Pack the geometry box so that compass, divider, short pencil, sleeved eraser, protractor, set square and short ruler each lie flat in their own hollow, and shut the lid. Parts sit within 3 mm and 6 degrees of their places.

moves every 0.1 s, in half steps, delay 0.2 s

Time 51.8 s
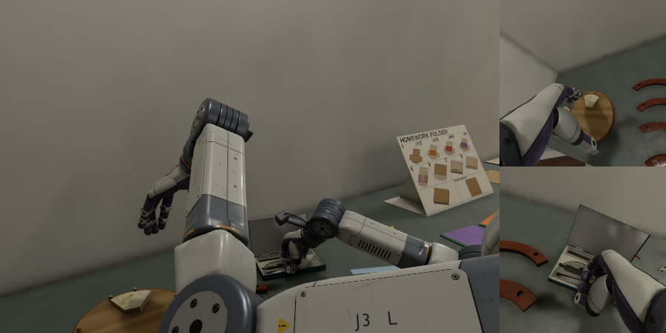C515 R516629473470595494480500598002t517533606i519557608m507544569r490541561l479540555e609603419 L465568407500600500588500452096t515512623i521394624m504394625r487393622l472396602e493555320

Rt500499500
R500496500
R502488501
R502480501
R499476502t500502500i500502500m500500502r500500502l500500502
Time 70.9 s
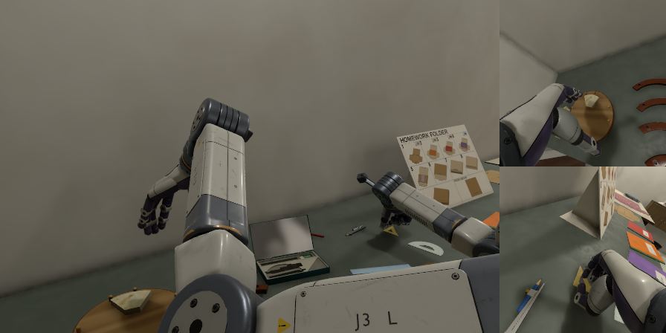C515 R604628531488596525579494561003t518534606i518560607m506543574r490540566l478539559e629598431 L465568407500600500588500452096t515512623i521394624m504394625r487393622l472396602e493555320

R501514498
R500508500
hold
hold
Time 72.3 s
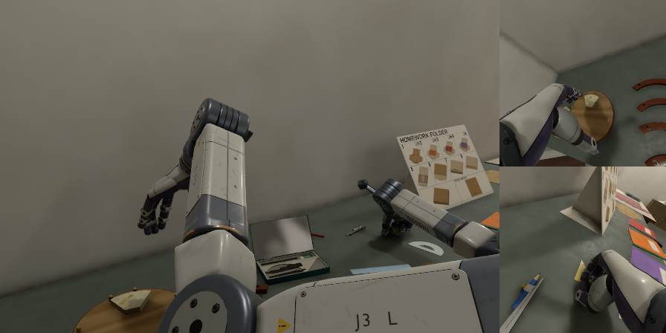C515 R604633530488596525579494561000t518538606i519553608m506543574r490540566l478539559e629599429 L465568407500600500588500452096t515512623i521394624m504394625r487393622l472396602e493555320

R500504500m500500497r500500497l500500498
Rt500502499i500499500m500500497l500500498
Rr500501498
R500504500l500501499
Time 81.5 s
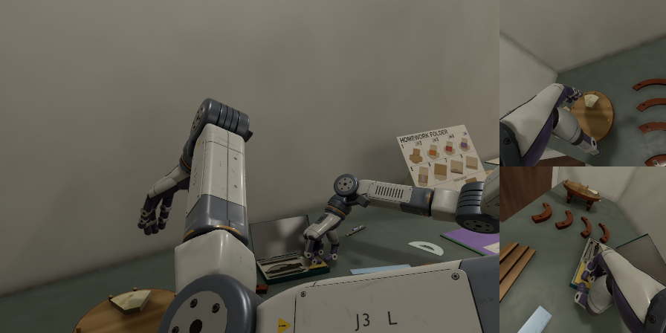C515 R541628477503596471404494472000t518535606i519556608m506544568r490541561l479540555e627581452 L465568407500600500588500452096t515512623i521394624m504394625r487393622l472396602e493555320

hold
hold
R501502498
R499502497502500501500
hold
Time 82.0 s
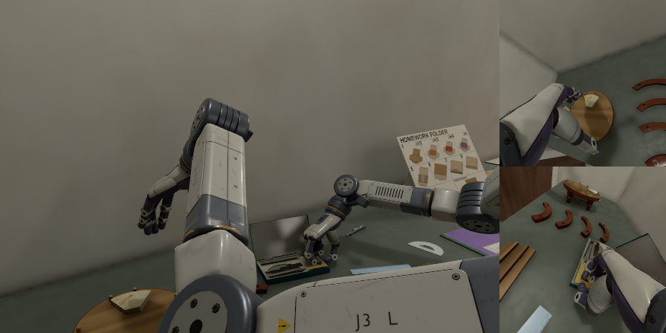C515 R541628477502596472404494472000t518535606i518556608m506544568r490541561l479540555e626581452 L465568407500600500588500452096t515512623i521394624m504394625r487393622l472396602e493555320

R501502498
hold
hold
hold
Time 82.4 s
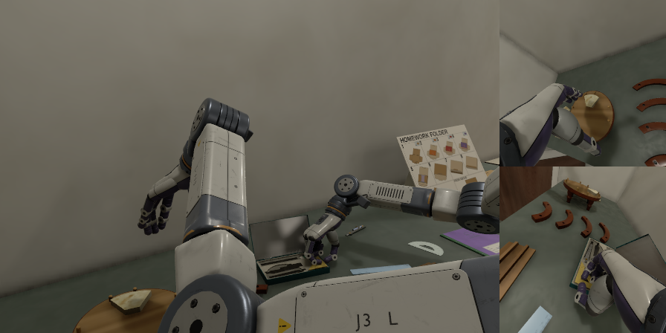C515 R541628477502596473404494472000t518535606i518556608m506544568r490541561l479540555e627581452 L465568407500600500588500452096t515512623i521394624m504394625r487393622l472396602e493555320

R500500500500502500500
R502500501501504498500
hold
hold
hold
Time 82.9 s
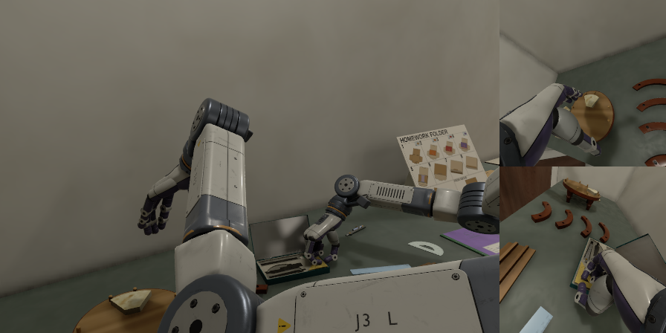C515 R541628477502596473404495473000t518535606i518556608m506544568r490541561l479540555e628581452 L465568407500600500588500452096t515512623i521394624m504394625r487393622l472396602e493555320

Rt500501500i500499500
Rt500500499i500499500
R500496500t500498500i500502500
R501490498
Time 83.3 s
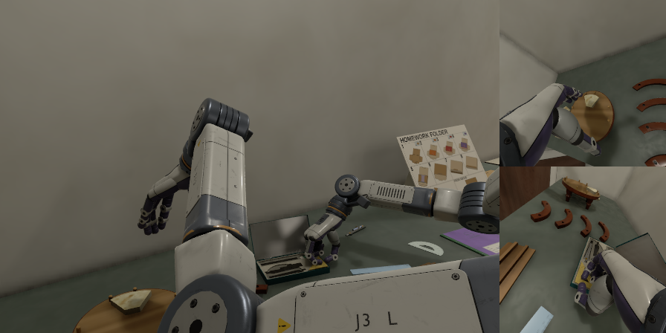C515 R541628477503596473404495474000t518535606i518556608m506544568r490541561l479540555e628581452 L465568407500600500588500452096t515512623i521394624m504394625r487393622l472396602e493555320

R501482498i500503500
R501478498t500501500m500500502r500500502l500500502
R500480500r500499503l500499503
Rm500500502r500499504l500499504
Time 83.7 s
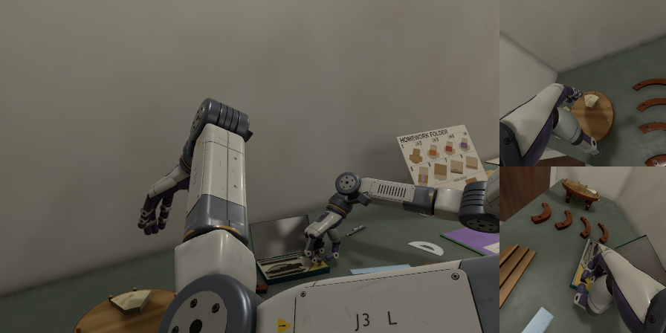C515 R541626476503596473404495474003t518533606i519559608m506544568r490541561l479540555e628580452 L465568407500600500588500452096t515512623i521394624m504394625r487393622l472396602e493555320

Rm500500502r500500502
Rm500500502r500500502
Rm500500502
R501496503498502499500t500494501i499506500m500500502
R509482516498510499500t500491501i499508500m500500502
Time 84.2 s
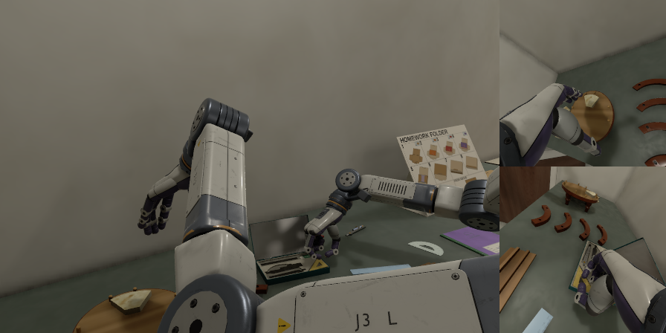C515 R541624476503596473404495474002t518534606i518560608m506544571r490540565l478539559e629580453 L465568407500600500588500452096t515512623i521394624m504394625r487393622l472396602e493555320

R521470531500518500500m500500502
R533468545500526500500
R538474556498532499500
R538482562498536499500
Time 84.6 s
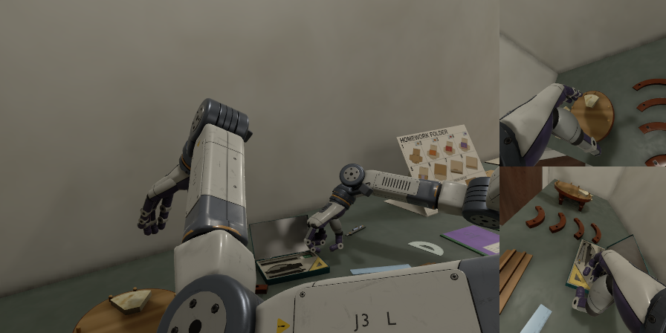C515 R544620480500596472402495482014t518526607i518567608m506544574r490540566l478539559e631578454 L465568407500600500588500452096t515512623i521394624m504394625r487393622l472396602e493555320

R537490564499536497500
R541492565499538497500
R543490564499538497500
R546496563499538497500
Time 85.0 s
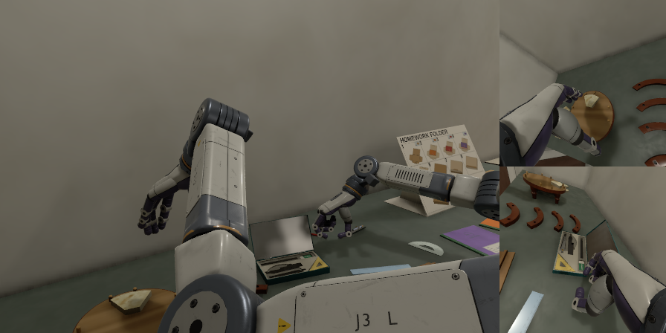C515 R551617493494596471400496507015t518526607i517568608m506544574r490540566l478539559e638575454 L465568407500600500588500452096t515512623i521394624m504394625r487393622l472396602e493555320

R547502565499538497500
R545504566498538499500
R541504565498538499500
R541506565499540497500
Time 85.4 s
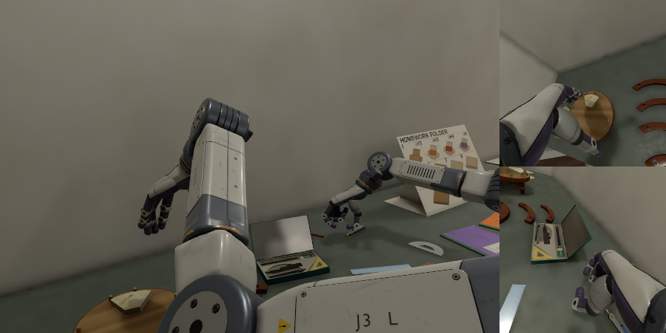C515 R560616506488595472406498533015t518526607i517568608m506544574r490540566l478539559e644573454 L465568407500600500588500452096t515512623i521394624m504394625r487393622l472396602e493555320

R541508563501538498500
R542512561500538500500
R543516559500538500500
R540518556498536499500
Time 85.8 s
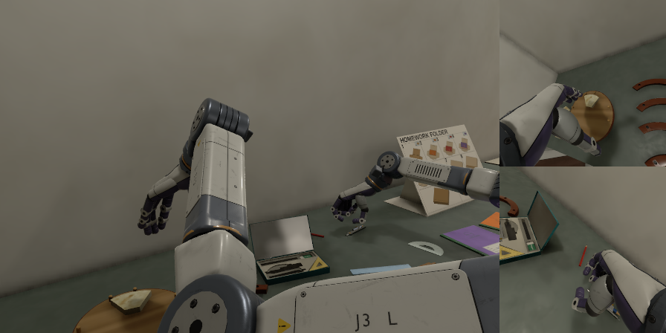C515 R568617519482595476418499557015t518526607i517568608m506544574r490540566l478539559e647572454 L465568407500600500588500452096t515512623i521394624m504394625r487393622l472396602e493555320

R537522553498532499500
R529528544498526499500
R523534531501520498500
R513526517
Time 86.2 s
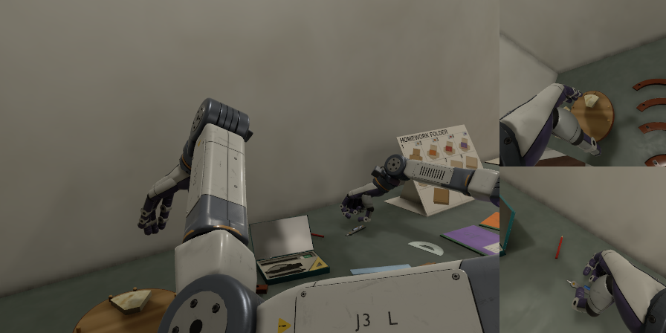C515 R576621531476595479434500575015t518526607i517568608m506544574r490540566l478539559e648571454 L465568407500600500588500452096t515512623i521394624m504394625r487393622l472396602e493555320

hold
hold
R498500499500500500500
hold
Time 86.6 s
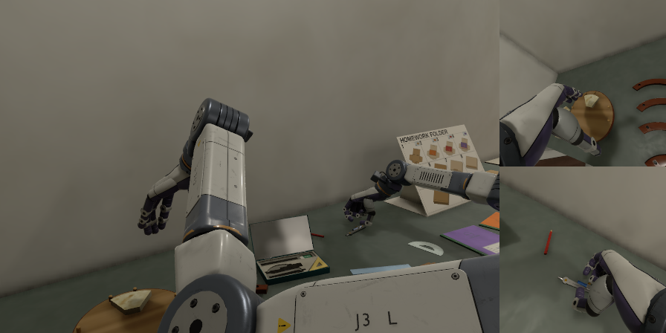C515 R578625534475595481439500579015t518526607i517568608m506544574r490540566l478539559e646573454 L465568407500600500588500452096t515512623i521394624m504394625r487393622l472396602e493555320

R500500500
R500508500500502500500
R497524503
R495534502502502501500
R496532505502502501500
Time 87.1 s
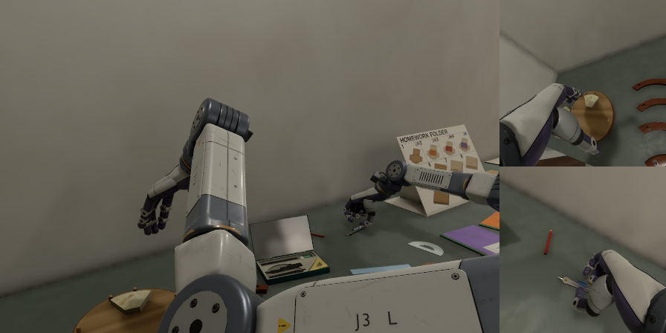C515 R578626534475595481439500579015t518526607i517568608m506544574r490540566l478539559e646573454 L465568407500600500588500452096t515512623i521394624m504394625r487393622l472396602e493555320

R499524502
R497514501
R498508499
hold
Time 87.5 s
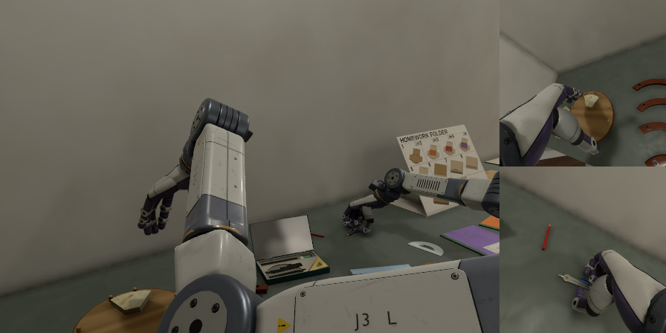C515 R578632535475595482440499580015t518526607i517568608m506544574r490540566l478539559e643575453 L465568407500600500588500452096t515512623i521394624m504394625r487393622l472396602e493555320

Rt499500500
hold
Ri499501499
Rt500505500i500495500
hold
R500502500
Rt500503500i501494500
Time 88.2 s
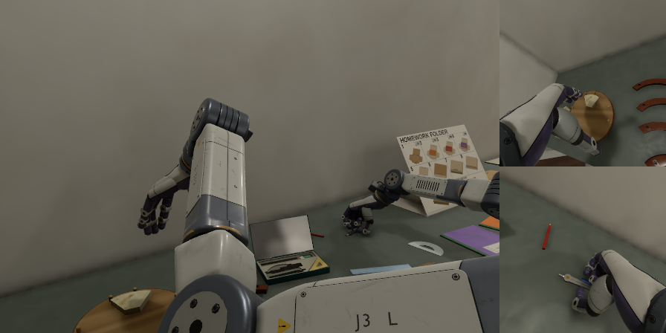C515 R577633534475595482440499580014t517526607i517567608m506544574r490540566l478539559e642575453 L465568407500600500588500452096t515512623i521394624m504394625r487393622l472396602e493555320

Ri501494500
R500504500t500502500i501494500
Rt500499500i500499499
Rt500501499i500498498m500500498r500500499l501500499
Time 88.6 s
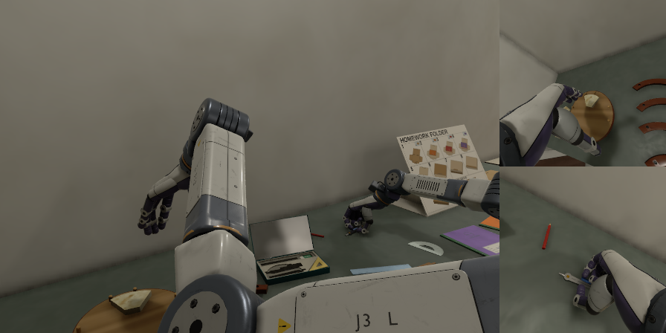C515 R577633534475595482440499580006t518531607i518560608m506544574r490540566l478539559e642575453 L465568407500600500588500452096t515512623i521394624m504394625r487393622l472396602e493555320

Rm500500497r500500497l501500498
Rt500502499i501497499m500500497l501500497
Rm500500497r500500497
hold
R498504499i500497499m500500498r500501498l500501499
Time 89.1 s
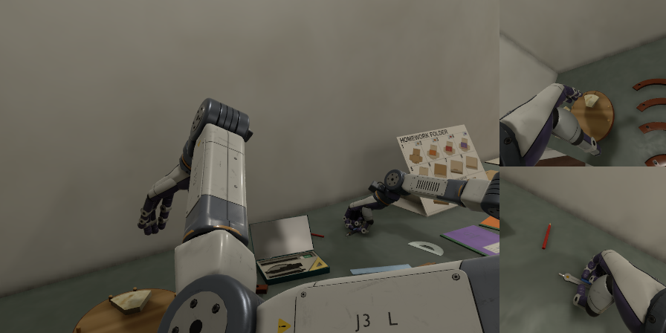C515 R577633534475595482440499580005t518531606i518559607m506544572r490540563l479539557e642575453 L465568407500600500588500452096t515512623i521394624m504394625r487393622l472396602e493555320

hold
R500498500
R500492500
R497470497
R492438493500502500500
R482414485500504500500
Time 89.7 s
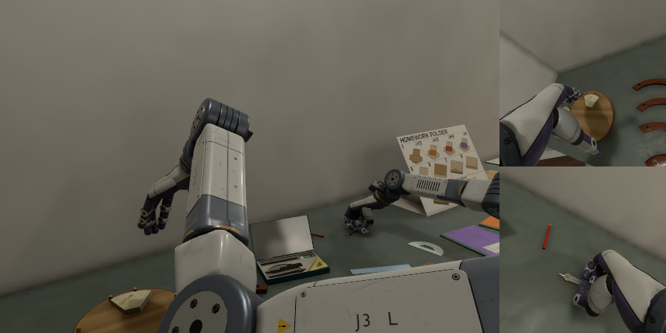C515 R578632534475595482440499580005t518532606i518559608m506544569r491541561l479540555e643575453 L465568407500600500588500452096t515512623i521394624m504394625r487393622l472396602e493555320

R471406475500504500500
R455414459500506500500
R443426444500508500500
R434440435498510499500
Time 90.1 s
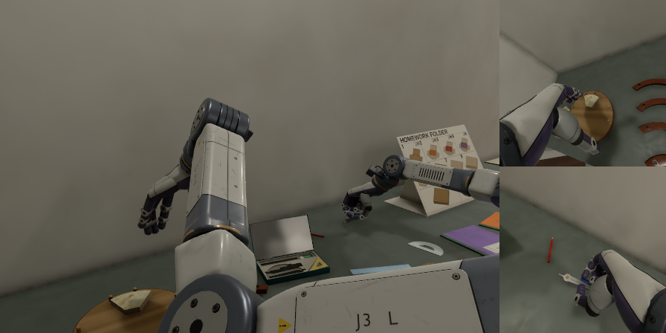C515 R574618532475595483442499581005t518532606i518559608m506544569r491541561l479540555e649571454 L465568407500600500588500452096t515512623i521394624m504394625r487393622l472396602e493555320

R425450429498510499500
R418460427500512500500
R416468426499512502500
R416476426499512502500
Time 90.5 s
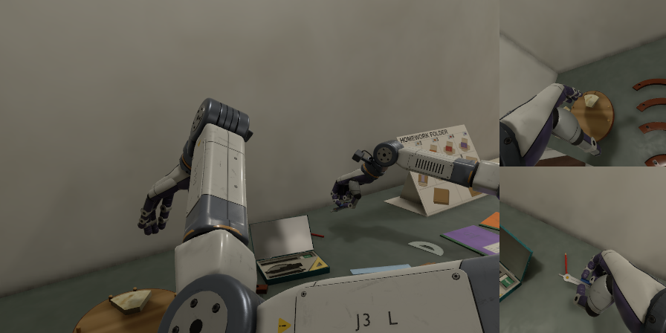C515 R561605519474595484447500585005t518532606i518559608m506544569r491541561l479540555e651569454 L465568407500600500588500452096t515512623i521394624m504394625r487393622l472396602e493555320

R418486425498512499500
R419498423498512499500
R421510424500512500500
R421522422500512500500
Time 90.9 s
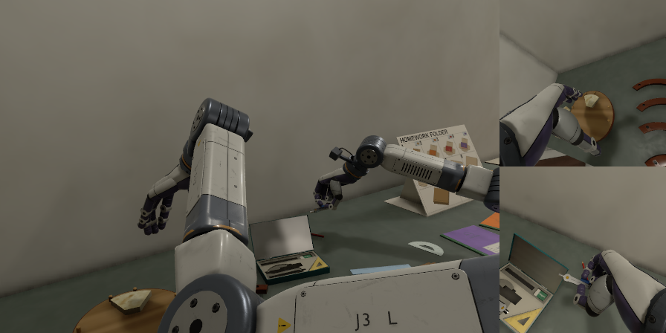C515 R544600504473595487455500589005t518532606i518559608m506544569r491541561l479540555e642574455 L465568407500600500588500452096t515512623i521394624m504394625r487393622l472396602e493555320

R421532422500512500500
R425544425500512500500
R431556429500510500500
R441568439500508500500
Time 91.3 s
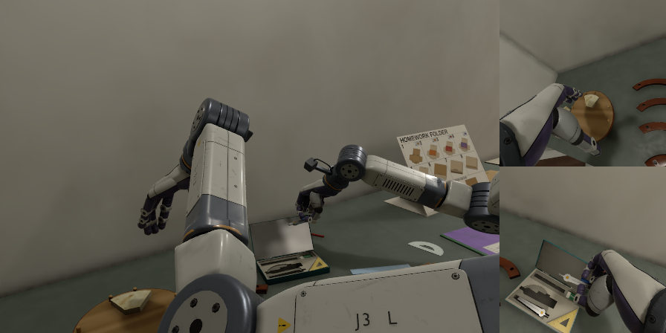C515 R528603489472595489463500593005t518532606i518559608m506544569r491541561l479540555e629582451 L465568407500600500588500452096t515512623i521394624m504394625r487393622l472396602e493555320

R451576453500506500500
R466578469500506500500
R482570485
R494550494
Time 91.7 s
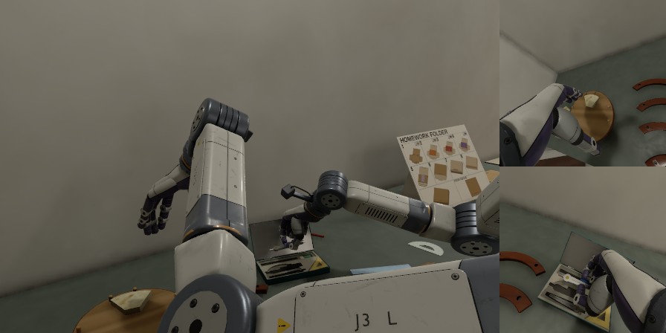C515 R516616476471595491469500595005t518532606i518559608m506544569r491541561l479540555e618591442 L465568407500600500588500452096t515512623i521394624m504394625r487393622l472396602e493555320

R498526499
hold
hold
hold
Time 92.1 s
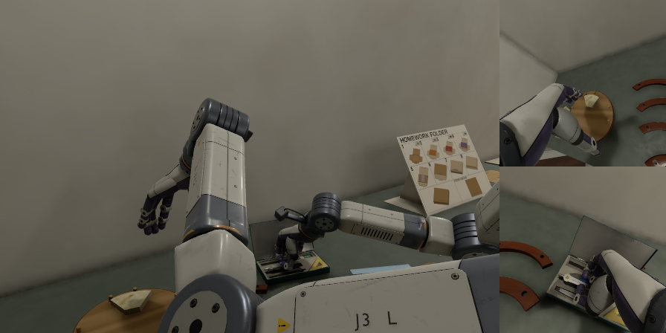C515 R513627474471595491470500595005t518532606i518559608m506544569r491541561l479540555e616594438 L465568407500600500588500452096t515512623i521394624m504394625r487393622l472396602e493555320

R504502499500502500500
R509504499
R507508498
R504508499e508498503
R503508499e505498504
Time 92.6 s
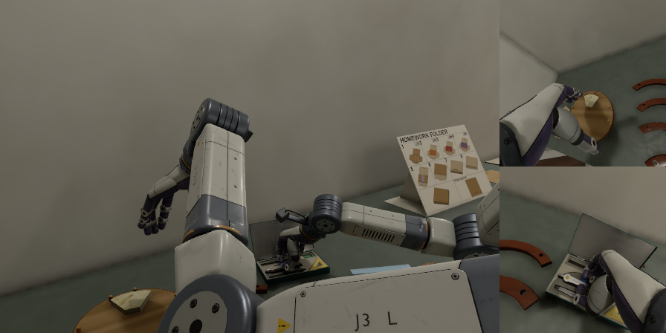C515 R514627474471595491471500596005t518532606i518559608m506544569r491541561l479540555e617594438 L465568407500600500588500452096t515512623i521394624m504394625r487393622l472396602e493555320

R502506501
hold
hold
hold
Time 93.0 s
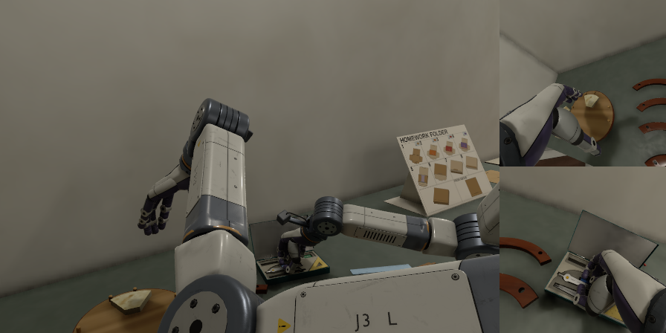C515 R515629474471595491471500596005t518532606i518559608m506544569r491541561l479540555e618594438 L465568407500600500588500452096t515512623i521394624m504394625r487393622l472396602e493555320

R497504501500502500500
R497506501
R497504501499500502500
hold
